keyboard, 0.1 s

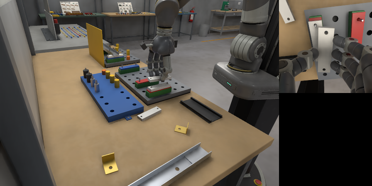R 101 306 728, -1 100 2, -36 -2 93, 25, tips 0 -26 175, 30 23 178, 0 23 178, -30 23 178. Base. Camera 1282, 1 48 87, 100 -3 0

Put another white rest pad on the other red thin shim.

> a13 r1 w18 q2 x15
